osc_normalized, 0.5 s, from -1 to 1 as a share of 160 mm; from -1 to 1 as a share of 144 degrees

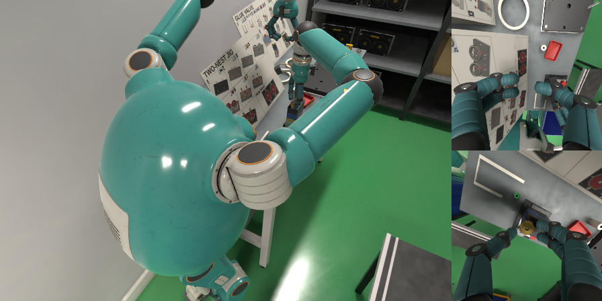R 475 69 996, -1 1 -100, 61 79 0, 32, tips 0 -25 145, 12 23 146, -12 24 146. L 587 263 1110, -2 0 -100, 37 -93 0, 22, tips 0 20 129, 12 -19 130, -12 -19 130. Base. Camera -222 -502 1619, 40 59 -70, 80 -60 -4

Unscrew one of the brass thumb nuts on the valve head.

[-0.007, 0.016, 0.001, -0.003, 0.004, -0.412, 0.50, 0.000, 0.000, 0.000, 0.000, 0.000, 0.000, 0.000, 0.000, 0.000, 0.000, 0.000, 0.000, 0.000, 0.000, 0.000, 0.64, 0.000, 0.000, 0.000, 0.000, 0.000, 0.000, 0.000, 0.000, 0.000, 0.000, 0.000, 0.000]
